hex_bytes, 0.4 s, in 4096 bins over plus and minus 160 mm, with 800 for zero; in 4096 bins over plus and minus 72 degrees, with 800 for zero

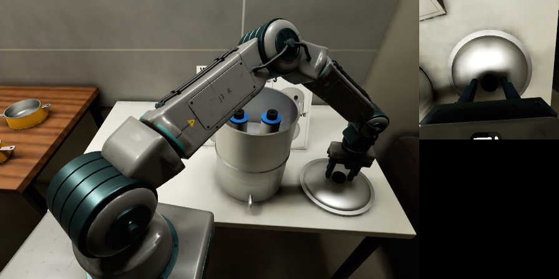R 388 627 496, -1 100 0, 98 1 -21, 55. Base. Camera 679, -2 68 73, 100 4 0

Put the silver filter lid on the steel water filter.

80380B85C800800800803800800800
